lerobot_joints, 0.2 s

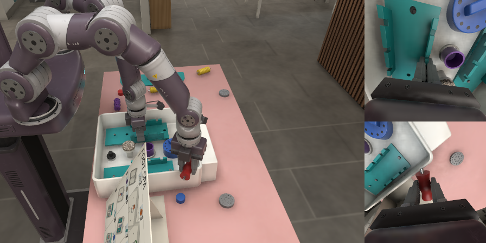R joints 14 37 36 75 0 32 101, 479 -297 927, 0 0 -100, 90 -43 0, 30. L joints -41 45 37 88 -2 9 -136, 330 -43 834, 1 0 -100, 3 -100 0, 8. Torso joints 799. Base. Camera 383 -887 1637, 10 75 -66, 99 -13 0
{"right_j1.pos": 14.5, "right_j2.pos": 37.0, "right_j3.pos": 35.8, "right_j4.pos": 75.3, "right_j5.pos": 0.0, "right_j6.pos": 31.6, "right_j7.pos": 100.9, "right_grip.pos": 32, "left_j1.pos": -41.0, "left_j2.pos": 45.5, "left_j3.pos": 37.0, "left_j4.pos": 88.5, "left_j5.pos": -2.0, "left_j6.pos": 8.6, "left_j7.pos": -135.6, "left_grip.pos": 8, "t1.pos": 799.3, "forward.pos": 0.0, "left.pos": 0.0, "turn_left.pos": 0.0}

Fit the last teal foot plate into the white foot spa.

{"right_j1.pos": 14.5, "right_j2.pos": 37.0, "right_j3.pos": 35.8, "right_j4.pos": 75.3, "right_j5.pos": 0.0, "right_j6.pos": 31.6, "right_j7.pos": 100.9, "right_grip.pos": 27, "left_j1.pos": -41.1, "left_j2.pos": 45.7, "left_j3.pos": 37.1, "left_j4.pos": 88.3, "left_j5.pos": -2.5, "left_j6.pos": 8.5, "left_j7.pos": -135.0, "left_grip.pos": 0, "t1.pos": 799.4, "forward.pos": -0.2, "left.pos": 0.0, "turn_left.pos": 0.0}
